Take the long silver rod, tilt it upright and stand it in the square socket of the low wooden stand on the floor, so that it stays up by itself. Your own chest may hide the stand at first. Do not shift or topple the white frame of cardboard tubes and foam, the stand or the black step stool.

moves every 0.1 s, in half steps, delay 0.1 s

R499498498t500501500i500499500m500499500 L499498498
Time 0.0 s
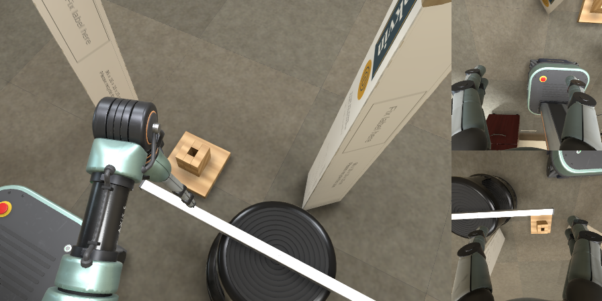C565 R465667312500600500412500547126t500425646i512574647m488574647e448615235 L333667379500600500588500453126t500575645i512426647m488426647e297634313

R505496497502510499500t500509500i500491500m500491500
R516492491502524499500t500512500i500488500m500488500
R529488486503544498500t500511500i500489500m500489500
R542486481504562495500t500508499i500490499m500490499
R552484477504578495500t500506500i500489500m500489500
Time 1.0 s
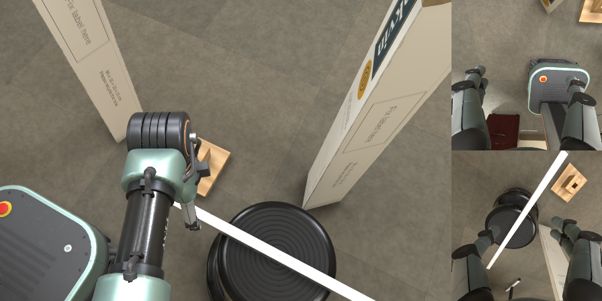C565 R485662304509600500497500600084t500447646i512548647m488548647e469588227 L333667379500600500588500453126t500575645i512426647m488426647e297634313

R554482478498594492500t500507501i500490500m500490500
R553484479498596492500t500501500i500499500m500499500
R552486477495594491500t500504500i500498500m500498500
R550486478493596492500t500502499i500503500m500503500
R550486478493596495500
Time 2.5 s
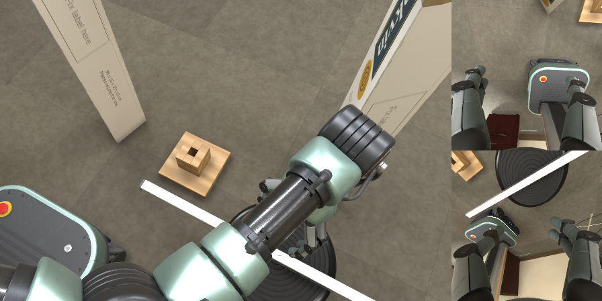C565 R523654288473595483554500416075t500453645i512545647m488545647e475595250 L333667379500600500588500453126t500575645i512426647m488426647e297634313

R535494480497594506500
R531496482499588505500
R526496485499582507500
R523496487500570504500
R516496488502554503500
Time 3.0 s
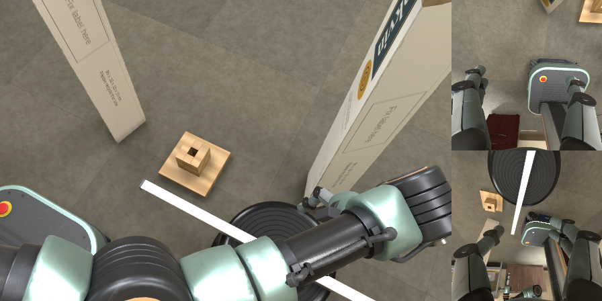C565 R532653284462592509476500403075t500453645i512545647m488545647e479589255 L333667379500600500588500453126t500575645i512426647m488426647e297634313

R509496492501536502500
R504496495500522500500
R501498497500510500500
hold
hold
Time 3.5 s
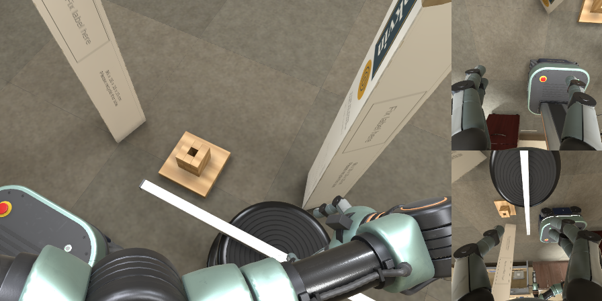C565 R534653283464591519453500412075t500453645i512545647m488545647e479587252 L333667379500600500588500453126t500575645i512426647m488426647e297634313

hold
hold
hold
R496494500
hold
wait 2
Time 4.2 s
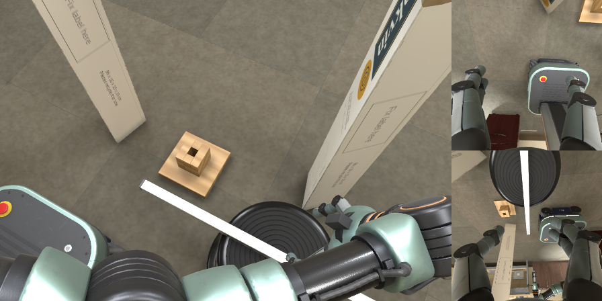C565 R534653283464591519453500412075t500453645i512545647m488545647e479587251 L333667379500600500588500453126t500575645i512426647m488426647e297634313

R497498499
R497504499e499506498 L497504499e500506500
R497514499e499516498 L497516499e500516500
R497524499e500528500 L497528499e502530499
R497534499e500538500 L500536500e502538499
R497544499e500544504 L500546500e501542497
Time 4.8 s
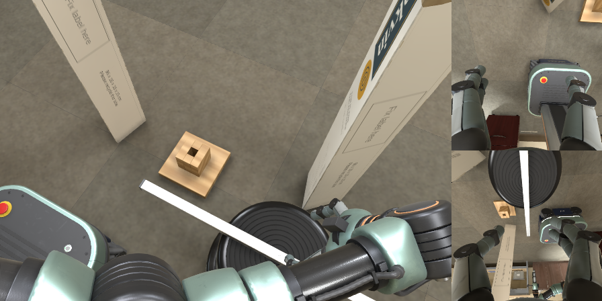C565 R534657283464591519453500412075t500453645i512545647m488545647e479590251 L333672379500600500588500453126t500575645i512426647m488426647e297637313

R497550499e499546507 L500552500e498542497
R498544501e501544506 L497546499e499540498
R498540501e499542503 L497542499e500542500
R499538498e500542500 L497540499e500542500
R499540498e500544500 L499542498e502544499
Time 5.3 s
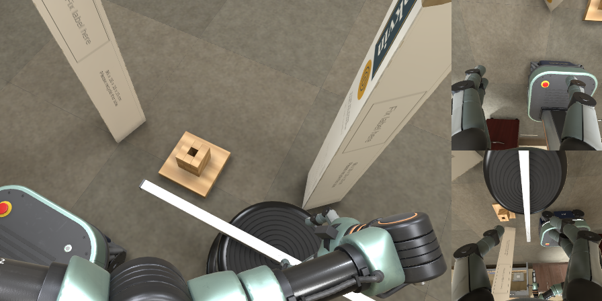C565 R534669283464591519453500412075t500453645i512545647m488545647e479601252 L333684379500600500588500453126t500575645i512426647m488426647e297648312

R499540498e500544500 L499542498e502544499
R497542499e500544500 L500544500e500544500
R497538499e500542500 L498540501e501542502
R498538501e501542502 L498540501e500542500
R498540501e501542502 L497542499e500542500
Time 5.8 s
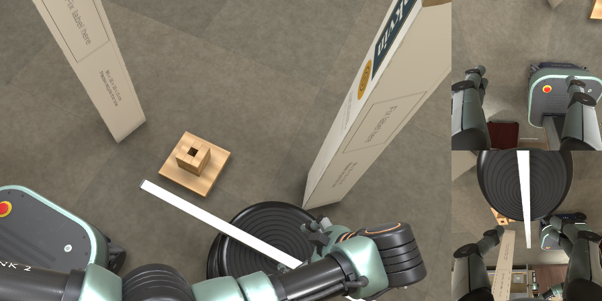C565 R534681283464591519453500412075t500453645i512545647m488545647e479613252 L333695379500600500588500453126t500575645i512426647m488426647e297659312

R497538499e500542500 L499540498e500544500
R499538498e500542500 L500540500e502542499
R499538498e500542500 L500540500e503544501
R498538501e500542500 L497540499e500542500
R497540499e500544500 L497542499e500544500
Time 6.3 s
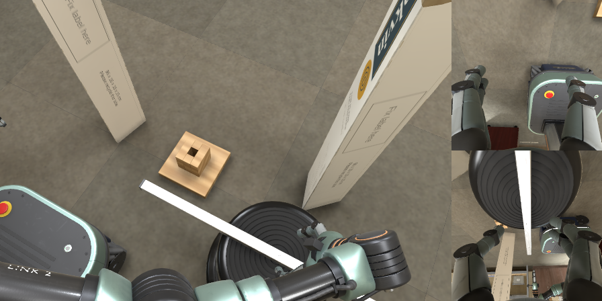C565 R534692283464591519453500412075t500453645i512545647m488545647e479624252 L333707379500600500588500453126t500575645i512426647m488426647e297670312

R497540499e500544500 L498542501e500544500
R497538499e500544500 L500540500e503544501
R500530500e500540496 L500532500e504542502
R500520500e501532495 L499522498e502536503
R497508499
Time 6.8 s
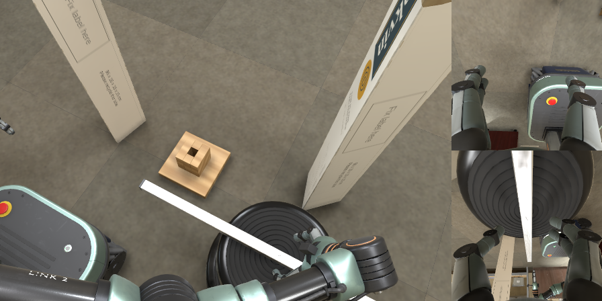C565 R534702283464591519453500412075t500453645i512545647m488545647e479635252 L333717379500600500588500453126t500575645i512426647m488426647e297682312

R497500499 L498502501
hold
hold
hold
R492518502t500502500i500499500m500499500
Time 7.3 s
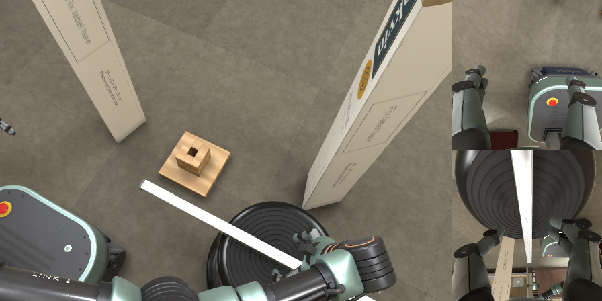C565 R534703283464591519453500412075t500453645i512545647m488545647e479637251 L333717379500600500588500453126t500575645i512426647m488426647e297684313

R485538506500502500500t500510500i500490500m500490500
R481550506t500512500i500488500m500488500
R483544507t500512500i500488500m500488500
R485532506t500512500i500488500m500488500
R489520504t500512500i500488500m500488500
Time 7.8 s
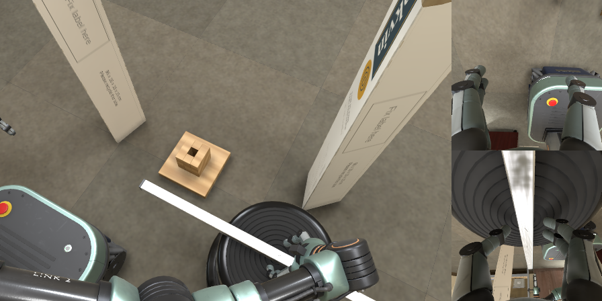C565 R530713285464591519452500412051t500466646i512534647m488534647e477641252 L333718379500600500588500453126t500575645i512426647m488426647e297684313

R496508500t500512500i500487500m500487500
R498502501t500512500i500487500m500487500
Rt500507500i500494500m500494500
Rt500509497i500493498m500493498
Rt500519491i500486494m500486494
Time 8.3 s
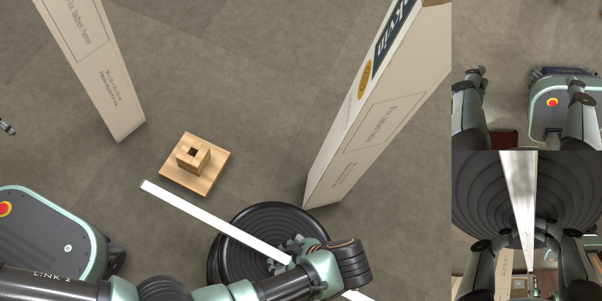C565 R529715285464591519452500412023t500480646i512519647m488519647e476643252 L333718379500600500588500453126t500575645i512426647m488426647e297684313

Rt500530483i500477489m500477489
hold
Rt500522489i500483493m500482492
Rt500520490i500484493m500483493
hold
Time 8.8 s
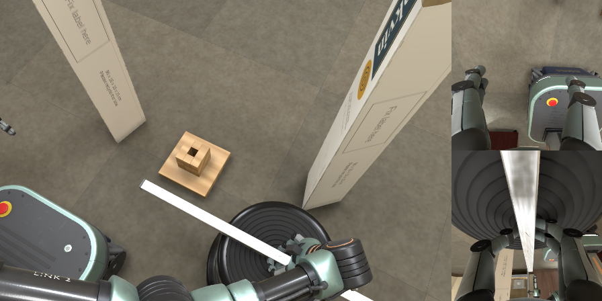C565 R529715285464591519452500412019t500482644i512518646m488518646e476643252 L333718379500600500588500453126t500575645i512426647m488426647e297684313

hold
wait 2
R500492500499500498500
R500488504498498497500
R499474510495494496500t500522489i500483493m500482492
R496460516492492493500t500525487i500480492m500479491
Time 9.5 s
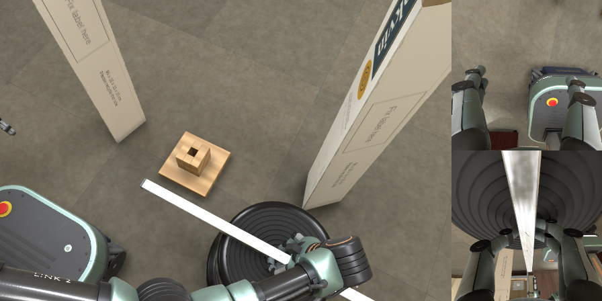C565 R529714286465592518453499412019t500482644i512518646m488518646e476643252 L333718379500600500588500453126t500575645i512426647m488426647e297684313

R490444527489488488500t500528485i500477490m500477489
R484436537487486485500t500529484i500476490m500476489
R479430551485482478500
R475432560484480472500
R469436571486480467500
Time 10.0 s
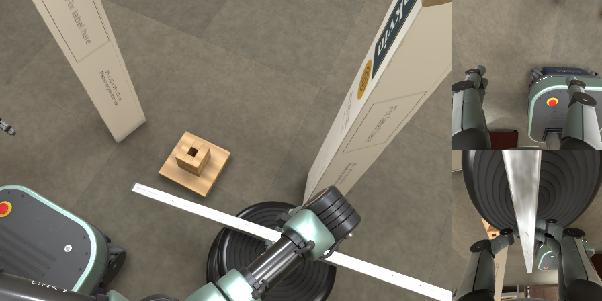C565 R526700296478597503465494407019t500482644i512518646m488518646e476640246 L333718379500600500588500453126t500575645i512426647m488426647e297684313

R464446574491480464500
R458456577493480460500
R456468571497480458500
R450474570501480458500
R444480564504482459500
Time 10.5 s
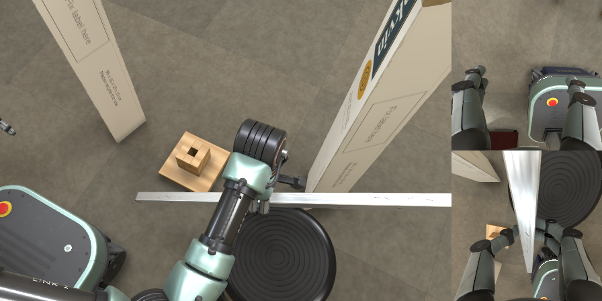C565 R517689314514599494480497402019t500482644i512518646m488518646e474645248 L333718379500600500588500453126t500575645i512426647m488426647e297684313

R442482560508480458500
R442482556511478459500
R443482553513476463500
R441482554517474465500
R446480554516470468500
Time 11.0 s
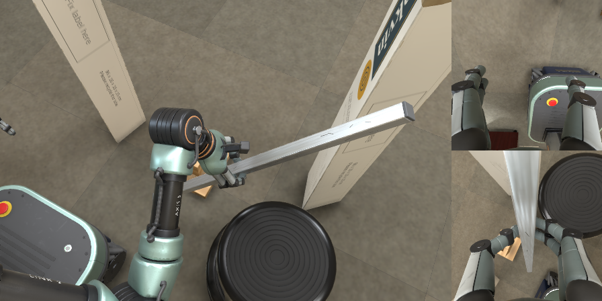C565 R503685330548587509501510401019t500482644i512518646m488518646e462662252 L333718379500600500588500453126t500575645i512426647m488426647e297684313

R448478555515466470500
R449478559514464471500
R450478561513462474500
R453480563513462474500
R453482566511460475500
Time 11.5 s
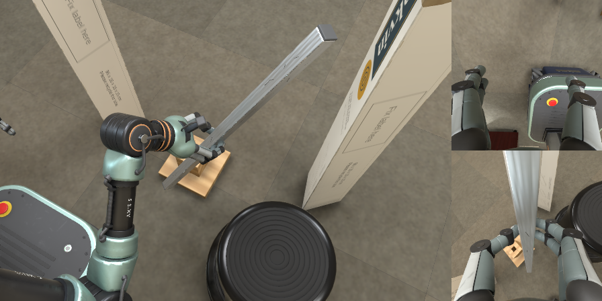C565 R490680346560570538536518409019t500482644i512518646m488518646e441677257 L333718379500600500588500453126t500575645i512426647m488426647e297684313

R453486571508460474500
R453490575508460474500
R454496577507460475500
R454500577507460475500
R458504572507464475500
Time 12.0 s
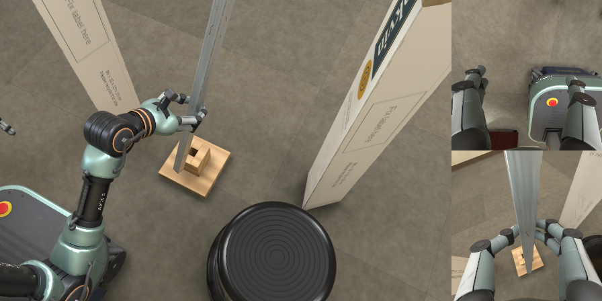C565 R478678367556553563569511429019t500482644i512518646m488518646e418684265 L333718379500600500588500453126t500575645i512426647m488426647e297684313

R461508566506470478500
R467512556503476482500
R474512547504480486500
R483512530502486492500
R488510519501490495500
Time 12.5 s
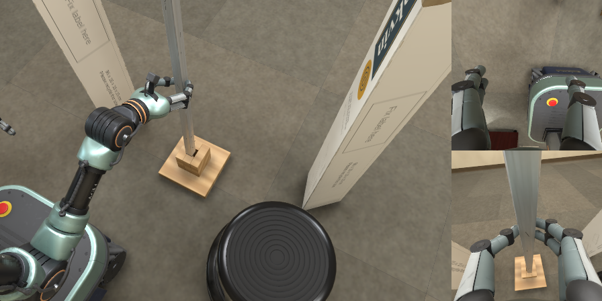C565 R470681382548542577585500447019t500482644i512518646m488518646e406685272 L332718379500600500588500453126t500575645i512426647m488426647e297684313

R493508511500494496500
R496504505501496497500
R498500501
hold
hold
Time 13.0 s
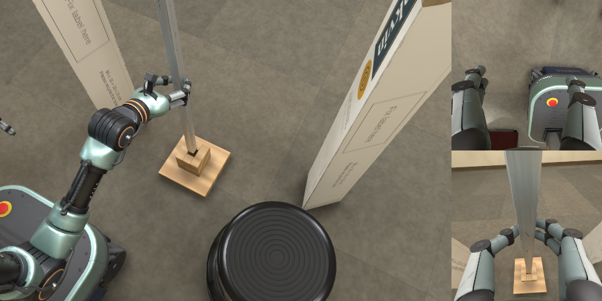C565 R468683385546540579587498451019t500482644i512518646m488518646e405685273 L332718379500600500588500453126t500575645i512426647m488426647e297684313

R499498498
R500502500
R498506501
R498508501t500528485i500475488m500475488
R498508501
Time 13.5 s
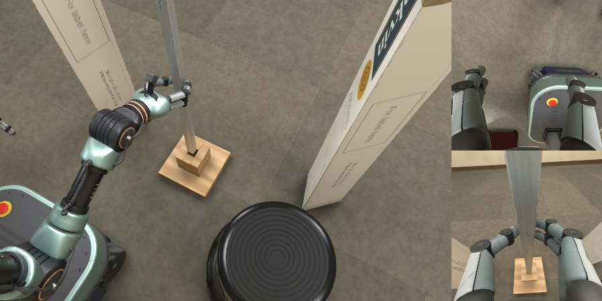C565 R468684385546541579587498451019t500482644i512518646m488518646e405685273 L332718379500600500588500453126t500575645i512426647m488426647e297684313

R500508500
R500508500
R499506498
R499504498
hold
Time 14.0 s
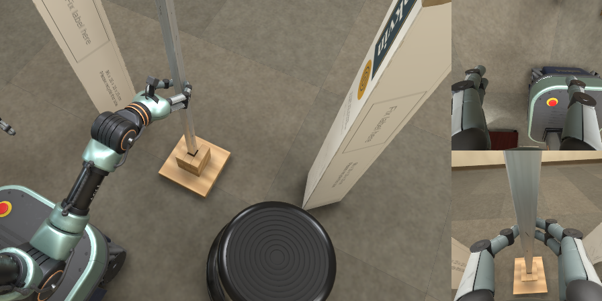C565 R468687385546541579587498451019t500482644i512518646m488518646e404685272 L332718379500600500588500453126t500575645i512426647m488426647e297684313

hold
hold
R500496500
R499498503
R499500503
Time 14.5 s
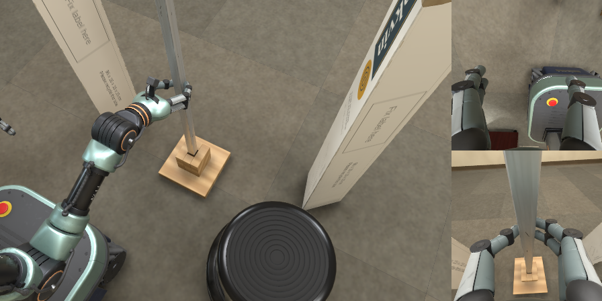C565 R468687385546540579587498451019t500482644i512518646m488518646e404685272 L332718379500600500588500453126t500575645i512426647m488426647e297684313

R500504500
R499506498
R499506498
R499508498
R499498498500500500500
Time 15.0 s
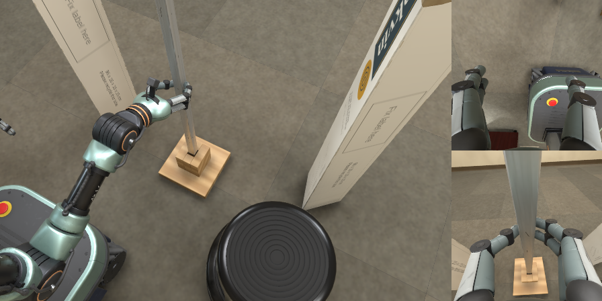C565 R468688386546540579587498451019t500482644i512518646m488518646e404685272 L332718379500600500588500453126t500575645i512426647m488426647e297684313

hold
hold
hold
hold
hold
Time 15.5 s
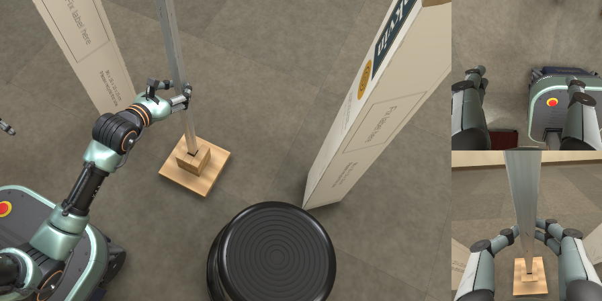C565 R468688386546540579587498451019t500482644i512518646m488518646e404685272 L332718379500600500588500453126t500575645i512426647m488426647e297684313

hold
R500494500
R499490498
R500488500
R499488498
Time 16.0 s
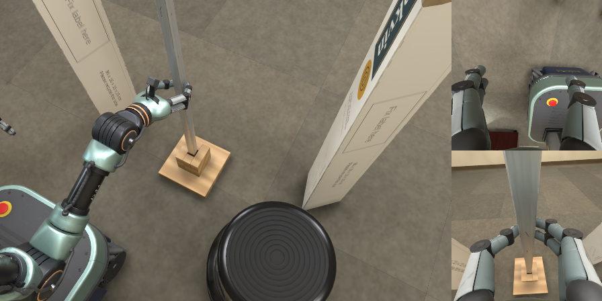C565 R468688386546540579587498451019t500482644i512518646m488518646e404685272 L333718379500600500588500453126t500575645i512426647m488426647e297684313

hold
hold
R500496500
hold
hold
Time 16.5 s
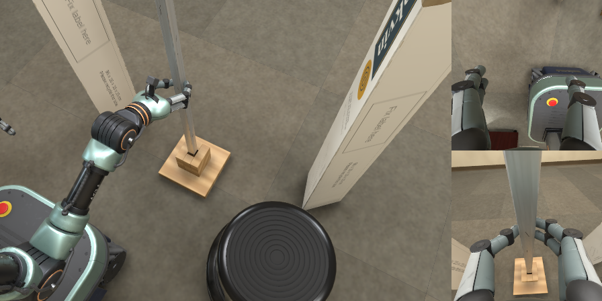C565 R468687386546540579587498451019t500482644i512518646m488518646e404685272 L332718379500600500588500453126t500575645i512426647m488426647e297684313

R498498497
R497502495
R497504495
R499504498
R500506500t500528486
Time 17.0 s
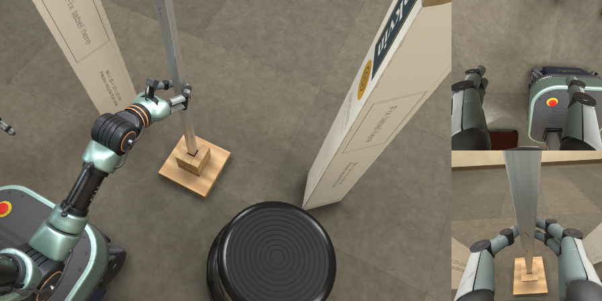C565 R468688385546540579587498451019t500482644i512518646m488518646e404685272 L332718379500600500588500453126t500575645i512426647m488426647e297684313

R499506498
R499506498
R499504498
hold
R499498498
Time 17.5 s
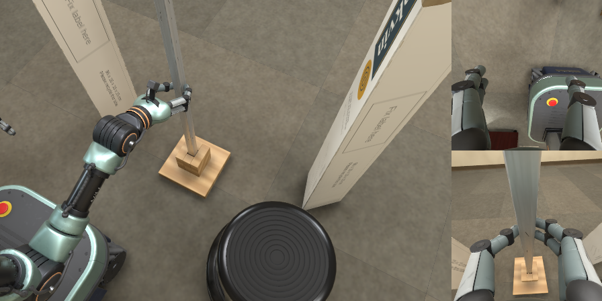C565 R468690385546540579587498451019t500482644i512518646m488518646e404685271 L332718379500600500588500453126t500575645i512426647m488426647e297684313

hold
hold
R501508497
R501522497
R500536496
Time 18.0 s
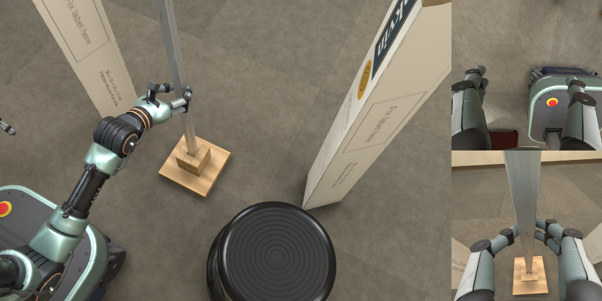C565 R468692385546540579587498451019t500482644i512518646m488518646e404685271 L332718379500600500588500453126t500575645i512426647m488426647e297684313

R498544497
R498548497
R500546496
R501542497
R499538498
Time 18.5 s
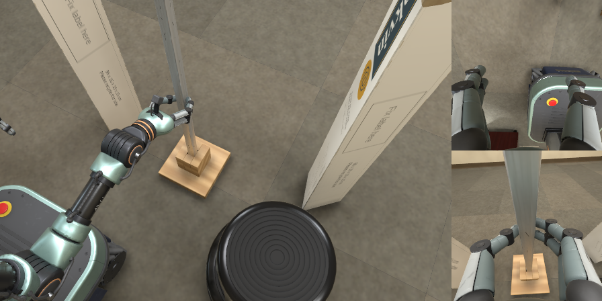C565 R468704385546540579587498451019t500482644i512518646m488518646e404685268 L332718379500600500588500453126t500575645i512426647m488426647e297684313

R499528498
R499520498
R499510498
R499504498
R499500498
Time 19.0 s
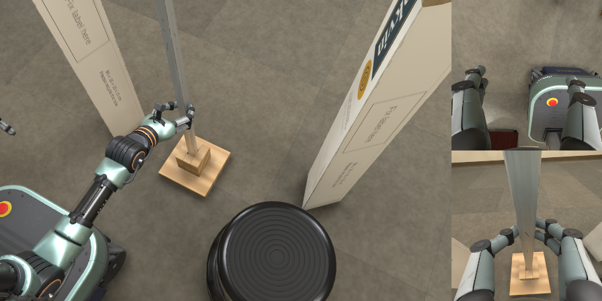C565 R468711385546540579587498451019t500482644i512518646m488518646e404685268 L332718379500600500588500453126t500575645i512426647m488426647e297684313

hold
hold
R499500498t500515494i500487495m500487495
Rt500499500i500499500m500499500
R498500497t500499500i500501500m500501500
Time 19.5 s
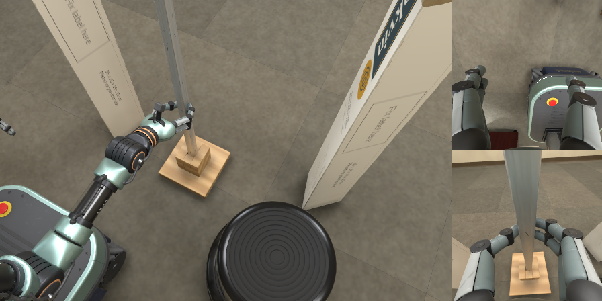C565 R468711384546540579587498451019t500482644i512518646m488518646e404685268 L332718379500600500588500453126t500575645i512426647m488426647e297684313

Rt500498500i500503500m500503500
Rt500498500i500504500m500504500
R499498498t500492500i500508500m500509500
R492496486t500483500i500516500m500516500
R482492469t500476500i500523500m500523500
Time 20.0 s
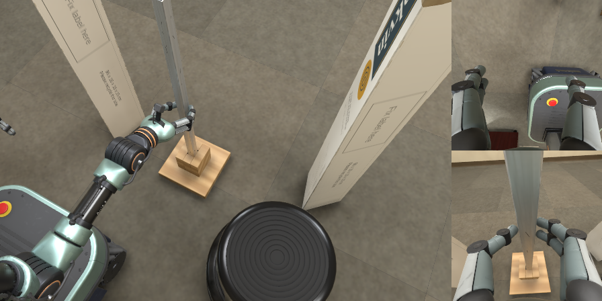C565 R468711384546540579587498451033t500475645i512525646m488525646e404685268 L332718379500600500588500453126t500575645i512426647m488426647e297684313

R469480449t500473501i500527500m500526500
R460466433t500475501i500528500m500528500
R460448430t500471500i500528500m500528500
R463436436t500480501i500522500m500522500
R471434450t500487500m500513499
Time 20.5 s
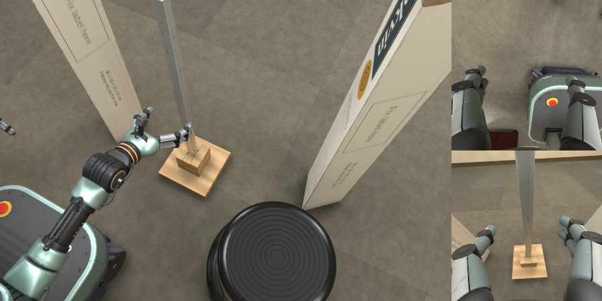C565 R459703369546540579587498451114t500434646i512565647m488565647e394683255 L332718379500600500588500453126t500575645i512426647m488426647e297684313

R481444467t500494499
R491468484i500501500
R497486495m500501500
hold
hold
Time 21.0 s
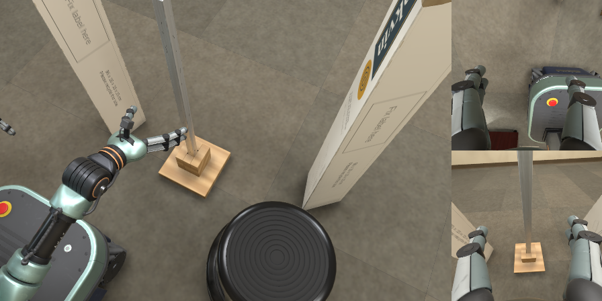C565 R456694363546540579587498451126t500425645i512574647m488574646e388681249 L332718379500600500588500453126t500575645i512426647m488426647e297684313

hold
hold
R500500500
hold
hold
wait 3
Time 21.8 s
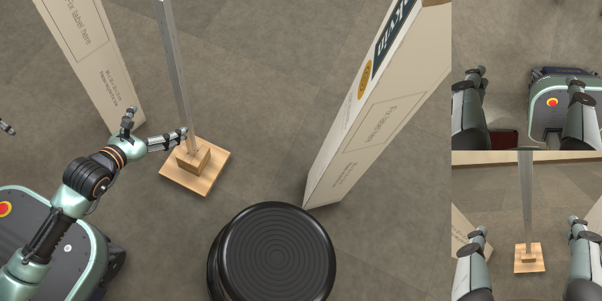C565 R456694363546540579587498451126t500424645i512574647m488574646e388681249 L332718379500600500588500453126t500575645i512426647m488426647e297684313

hold
hold
hold
hold
hold
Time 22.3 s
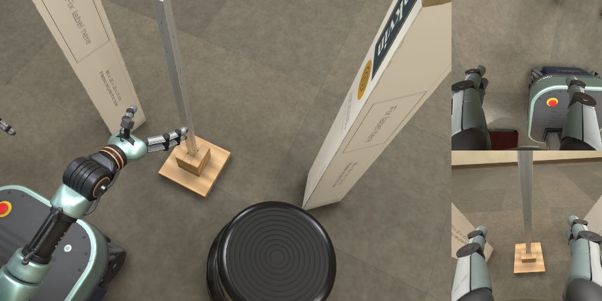C565 R456694363546540579587498451126t500424645i512574647m488574646e388681249 L332718379500600500588500453126t500575645i512426647m488426647e297684313

done
